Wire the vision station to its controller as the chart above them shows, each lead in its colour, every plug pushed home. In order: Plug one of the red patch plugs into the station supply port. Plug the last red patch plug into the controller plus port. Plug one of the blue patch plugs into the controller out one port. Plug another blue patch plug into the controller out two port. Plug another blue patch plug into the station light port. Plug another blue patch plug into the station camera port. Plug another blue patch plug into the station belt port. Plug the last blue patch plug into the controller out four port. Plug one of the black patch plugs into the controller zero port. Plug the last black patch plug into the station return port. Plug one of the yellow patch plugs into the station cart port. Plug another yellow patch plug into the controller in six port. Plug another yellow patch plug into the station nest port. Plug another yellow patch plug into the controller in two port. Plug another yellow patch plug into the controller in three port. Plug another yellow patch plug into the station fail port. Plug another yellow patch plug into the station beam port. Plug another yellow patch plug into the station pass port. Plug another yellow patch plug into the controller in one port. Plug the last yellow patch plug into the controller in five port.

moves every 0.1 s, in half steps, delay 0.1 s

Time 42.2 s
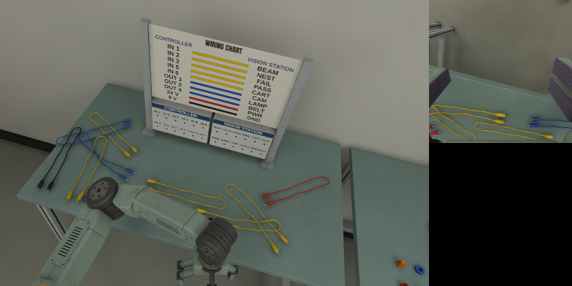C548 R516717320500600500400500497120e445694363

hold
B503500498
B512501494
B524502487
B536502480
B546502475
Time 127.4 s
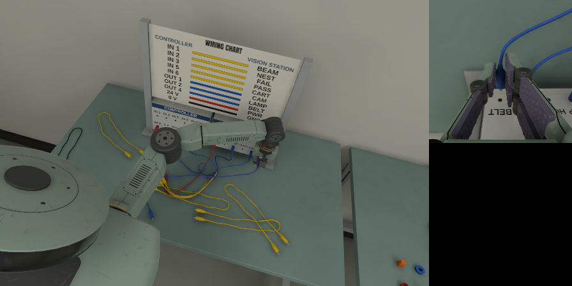C548 R571742440504599517403499526012e481692413

R502500510
hold
hold
hold
hold
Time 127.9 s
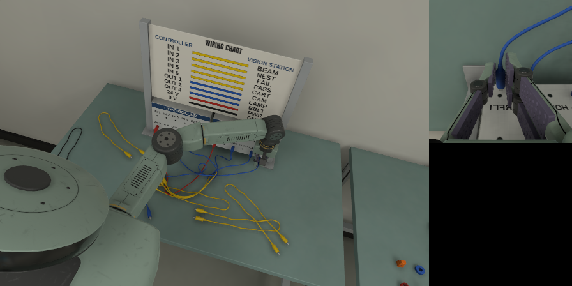C548 R572742442504598517403499526012e482692413

hold
hold
hold
hold
hold
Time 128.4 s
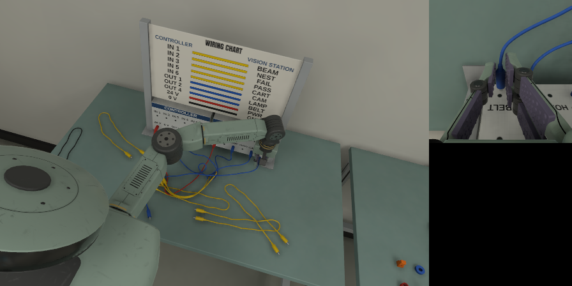C548 R572742442504598517403499526012e481692413

R504500508
R505498516
R507498520
R507498518
R505500518
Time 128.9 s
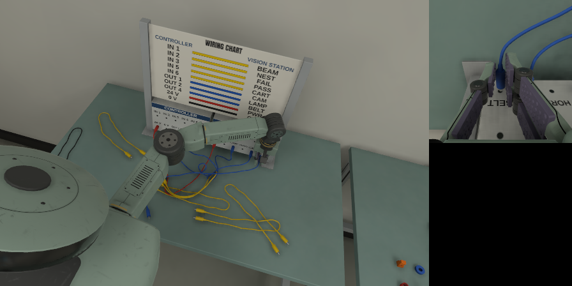C548 R573742445504599517403499526012e484692412

R505500518
R505502518502500498500
R505502518
R504500514
R504500512502500498514
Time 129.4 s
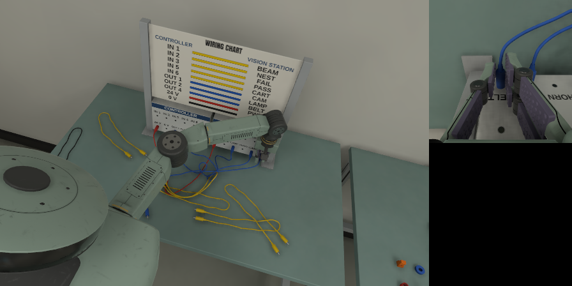C548 R574741447503599516403499526012e486692410

R502500508
R500500502
R498500498500500500495
R498500498500500500500
hold
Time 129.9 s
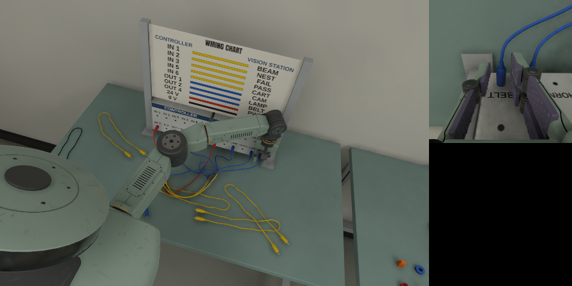C548 R574741448504599517403500525026e486692411

hold
hold
hold
R500500500500500500511
hold
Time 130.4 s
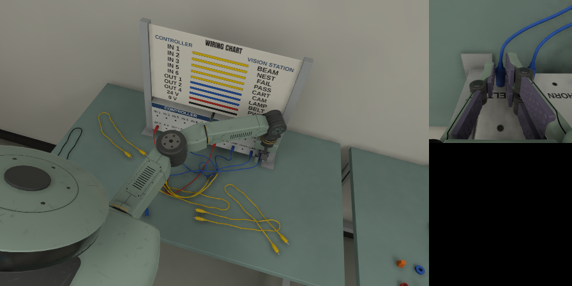C548 R574741448504599517403500525013e485692411

hold
hold
hold
hold
R500490496
R496472488500498500500
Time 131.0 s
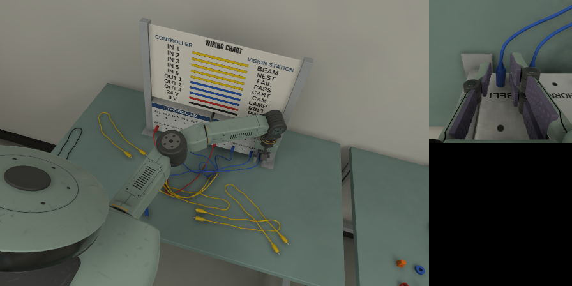C548 R574741448504599517403500525024e485692411

R471464473500478500500
R425476460500446500500
R392490452500422500500
R382496452498412500500
R384500450498406500500
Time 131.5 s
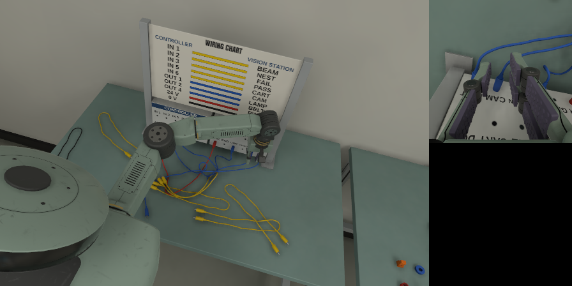C548 R561736440499598518400500493024e473687415

R393502454498408502500e424494513
R399504457498408502500e430480506
R403506455496408502500e426464498
R401504455496404502500
R405500455498408500500
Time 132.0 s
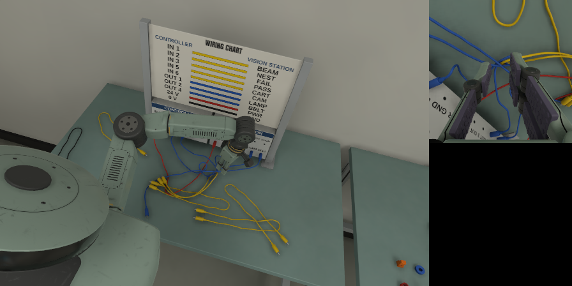C548 R532736428487598511439501421024e450681418

R403500457498408500500
R399500457498406502500e406490487
R399502457496406502500e403496483
R399504455496408502500e397492473
R402504453498408500500
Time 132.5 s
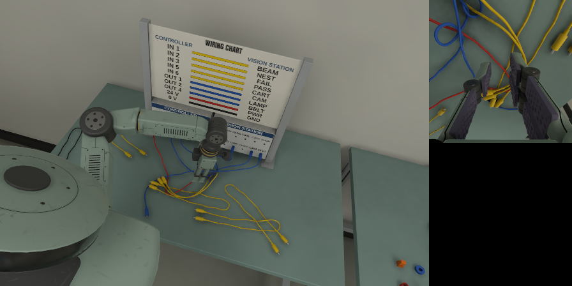C548 R507736417484599498518501402024e427677415

R404504451498408500500
R404504451498406500500e386494442
R400504453498406502500e380504432
R395504455498408500500e376530424
R397506457498412500500e381528408
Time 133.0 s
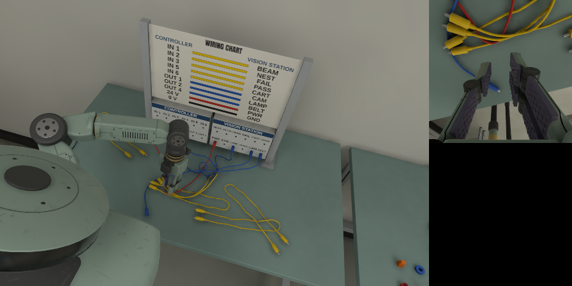C548 R481738405491599486585500448024e397675402

R405506459498420500500e393512394
R417506459498432500500e416500391
R431504464498444502500e431500402
R447502474498460502500e453502422
R466502485498476500500e474502449
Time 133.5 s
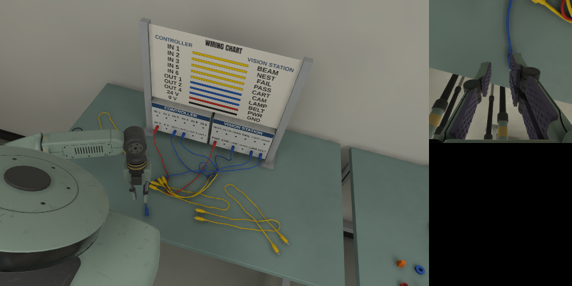C548 R457739394503599484599499513024e370678375

R484502491
hold
hold
hold
B500498500
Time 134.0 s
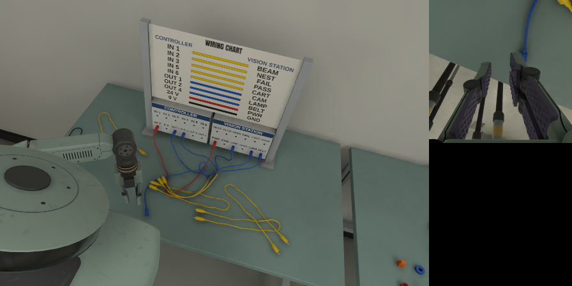C548 R453739392505599483597499523024e366679368

B500490500
B500480500
B500474501
B500474501
B500480501
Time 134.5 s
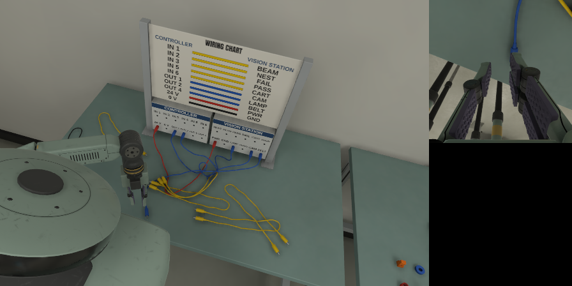C548 R459739390505598483597499523024e373679367

B500490500
hold
hold
hold
hold
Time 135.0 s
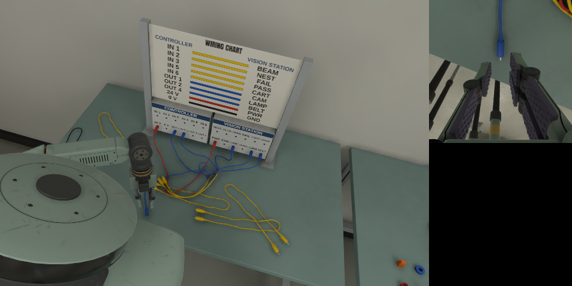C548 R464739389505599483597499523024e378679365

hold
R500522506
R500546512500502500500
R499562518502504500500
R499562520502504500500
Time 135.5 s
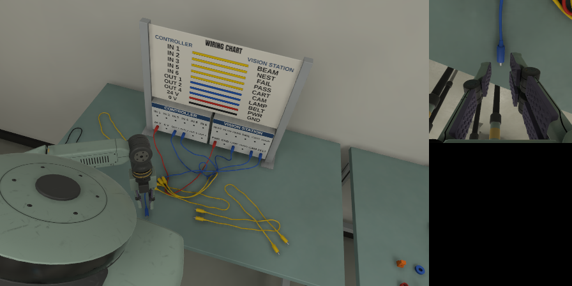C548 R464744390504598483597500523024e378681367

R500548512
R500532504
hold
R500504498
hold
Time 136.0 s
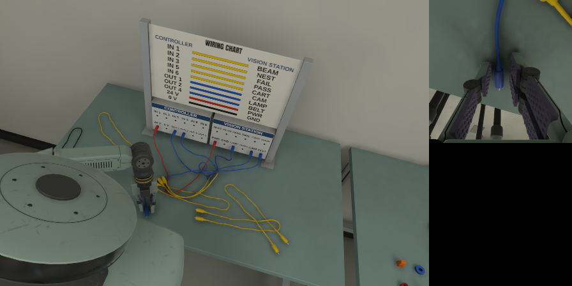C548 R464754393504599484598499521024e378685370

R500504500500500500476
hold
hold
hold
hold
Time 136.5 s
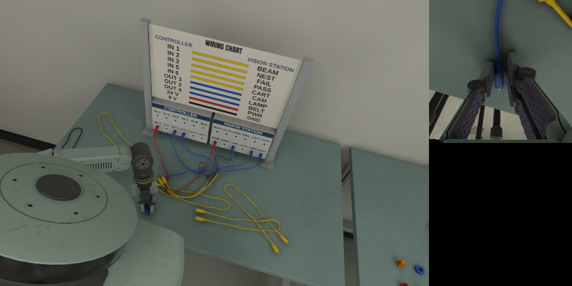C548 R465755393505599485598499521013e378685370

R498502498
R498498498
R496472498
R496444500
R498430502
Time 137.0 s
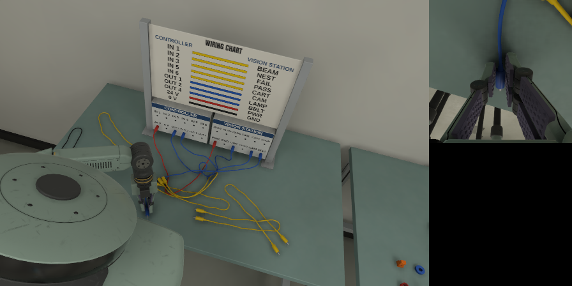C548 R464753393504599484598499521012e378684369

R500432502
R500456502
hold
hold
hold
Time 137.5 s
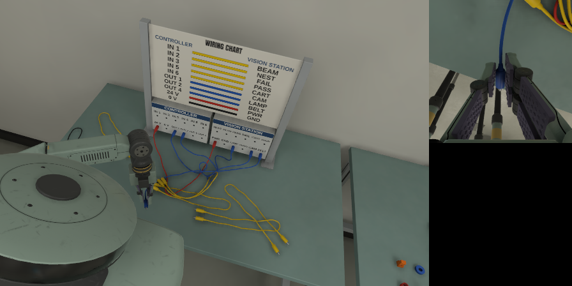C548 R464740393504599484598499521012e379678366

hold
R508480508500522502500
R515460519500548502500e524502549
R525446531500570500500
R531444539498582500500
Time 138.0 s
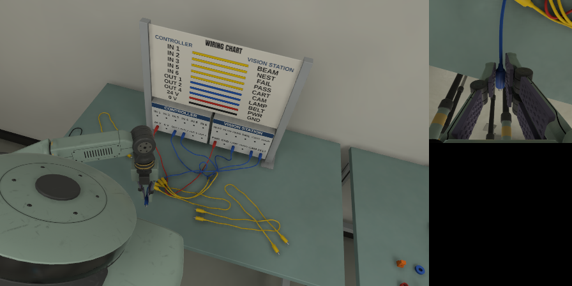C548 R465735395501599484600500504012e381678371

R535444543500590500500
R536450547500594500500e562484566
R538466551500592502500e562476556
R542476555500594502500e564486556
R544492557502594500500e559488546
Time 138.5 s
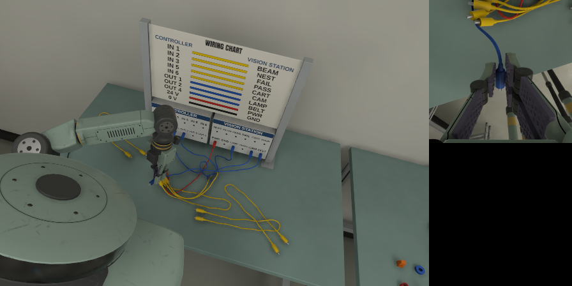C548 R475722407489598487572499431012e396676389

R546502560502596498500e553498542
R546508558502596498500e549502538
R546516554500596500500e543498529
R542520551502594500500e535510527
R538520547502592498500e525528527
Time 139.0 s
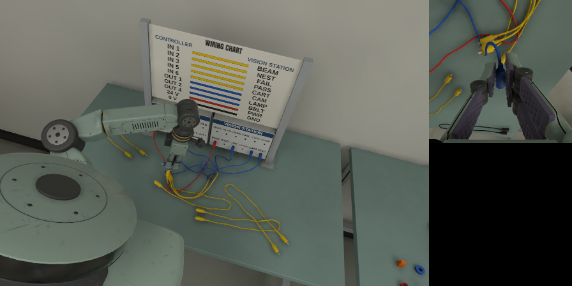C548 R487723421482598500494499400012e410675400

R540526549502594498500e521514519
R540530549502592500500e518506513
R542532551502596500500e515522517
R540536551500594498500
R536538557500594498500
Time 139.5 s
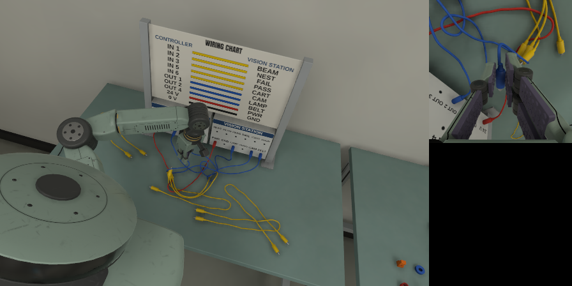C548 R497729434488598513421499438012e417680406

R534538561502592498500
R534536569502592498500
R532536573502586498500
R524528565502556500500
R514518549
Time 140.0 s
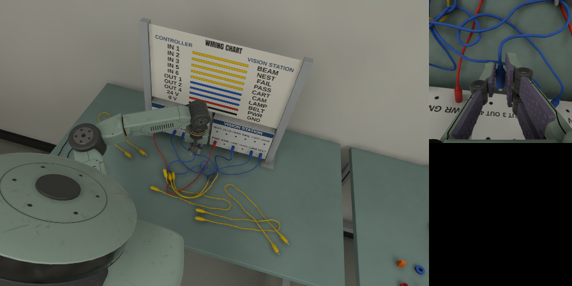C548 R507739451502599517401500517012e421692411

R509508530
R505504520
R502502512
R502502508
hold
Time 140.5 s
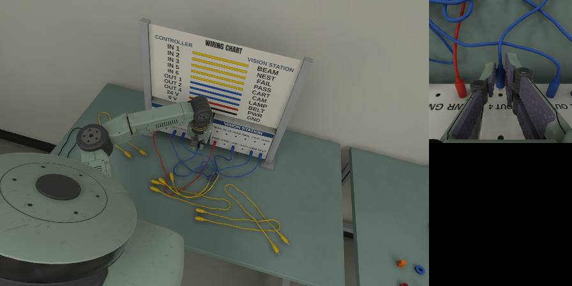C548 R509741459504598517403499526012e425693413

R500500502
hold
hold
hold
R502500506
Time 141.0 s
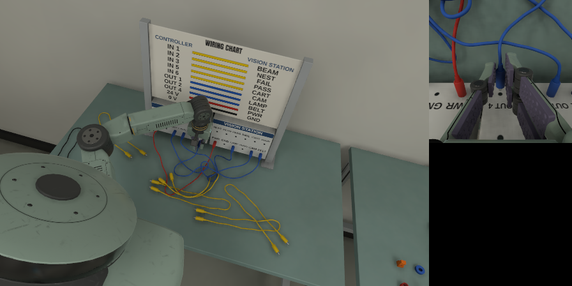C548 R509742460504598518403499525012e425693413

R506498514
R505500518
R505502518
R502502512500500498500
hold
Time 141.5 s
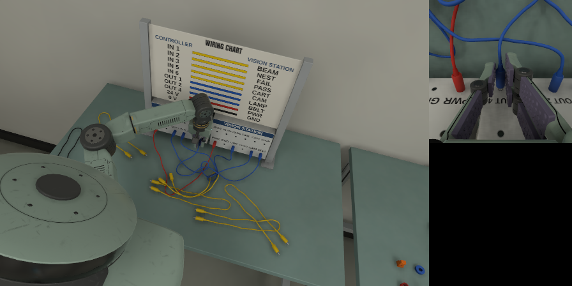C548 R510742463504598517403499525012e427693413

hold
R504500510
R504500514
R505500516
R506500514
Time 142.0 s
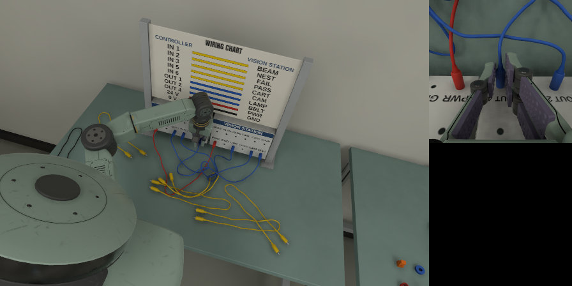C548 R510742464504599516403500525012e428694414

R504500510
R504500508502500500514
R502502504
R502502500
R500502496500502500496
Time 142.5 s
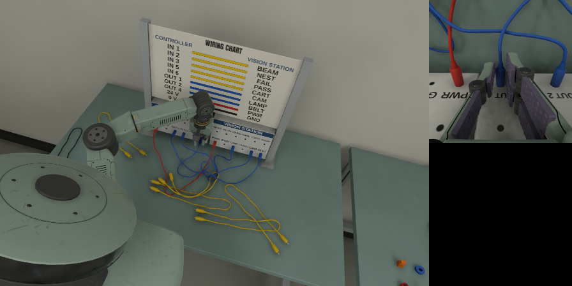C548 R511742465504598517403500525017e429694414

hold
hold
hold
hold
hold
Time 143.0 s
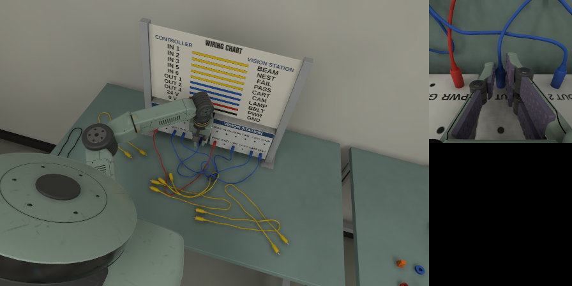C548 R511742465504598517403500526013e428694414

hold
hold
hold
hold
R500500500500500500511
hold
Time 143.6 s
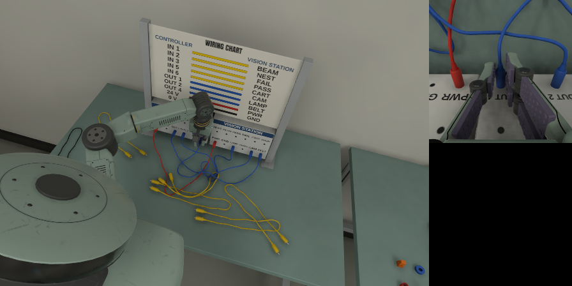C548 R511742465504598517403500526013e428694414

hold
hold
hold
hold
R498488496500498500500
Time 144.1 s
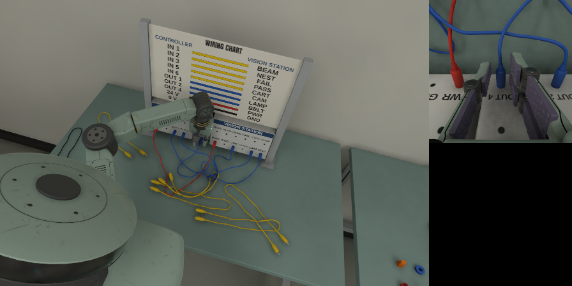C548 R511742465504598517403500526024e428694414

R494468490500496500500
R465462477500480500500
R415478461500454500500
R375494454500430500500
R362502451500418500500e398496445
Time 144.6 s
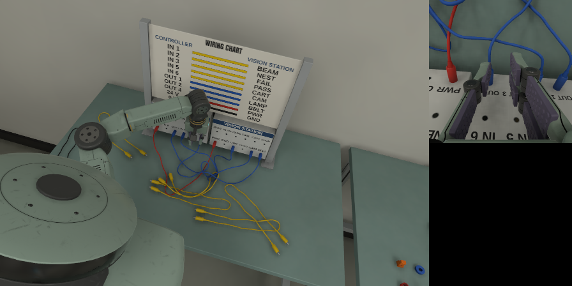C548 R503736460501598518401500510024e421690411

R360508451498412500500
R360514451498408500500
R366512450498406500500
R368508446498402500500
R374506446498404500500e439458416
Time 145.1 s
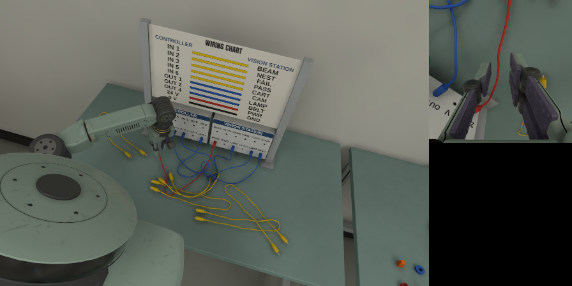C548 R466738447489598514424501435024e395688393

R374510446496404502500e443454410
R376510448498404502500e447474412
R376508450498402500500e451488412
R376504450498402500500
R374504448498404500500
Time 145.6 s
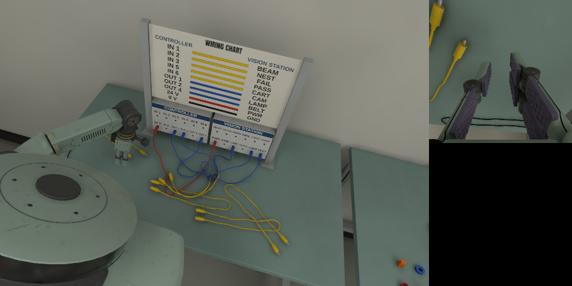C548 R434740434483599500500500400024e380682371

R376506448498408500500
R370508448498406502500
R374508452500410502500
R377508454500416502500
R387506456500426500500
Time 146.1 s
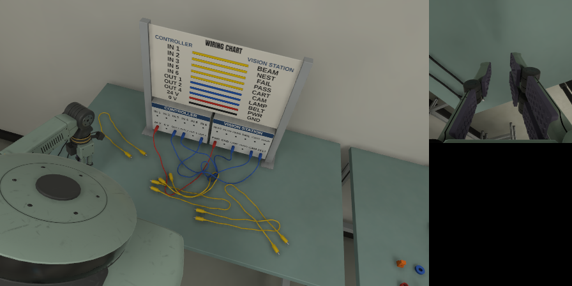C548 R400742421490599487577499436024e371680346

R397504461500438502500
R423502469500456502500
R443502476498468502500
R466502485498480500500
R486500494500490500500
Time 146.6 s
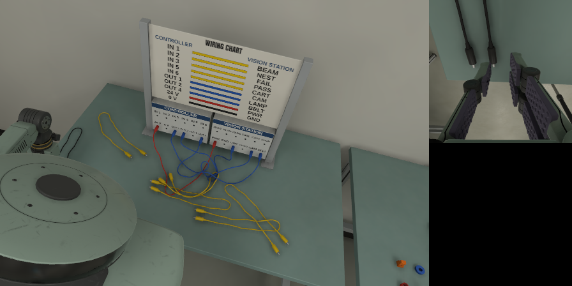C548 R376743411498598483598499482024e369681332

R498500500
hold
hold
R500518510
R499534520500498502500
